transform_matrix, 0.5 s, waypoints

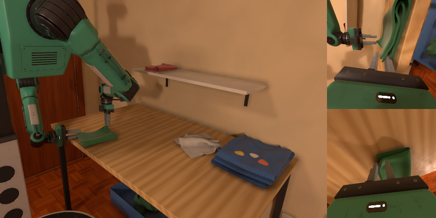R 451 135 63, -10 -13 -99, -19 -97 14, 22. L 282 173 33, 98 -19 -6, -6 1 -100, 19. Base. Camera -225 -965 584, 69 65 -32, 69 -72 4
right matrix: 0.977 -0.190 -0.095 0.451 -0.201 -0.972 -0.125 0.135 -0.069 0.141 -0.988 0.063; gripper: 0.022
left matrix: -0.192 -0.060 0.980 0.282 -0.981 0.012 -0.192 0.173 0.000 -0.998 -0.061 0.033; gripper: 0.019
base: 0.000 0.000 0.000

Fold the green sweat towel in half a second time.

right matrix: 0.978 -0.193 -0.075 0.448 -0.200 -0.975 -0.098 0.120 -0.054 0.111 -0.992 0.084
left matrix: -0.191 -0.059 0.980 0.269 -0.982 0.011 -0.191 0.192 0.000 -0.998 -0.060 0.034
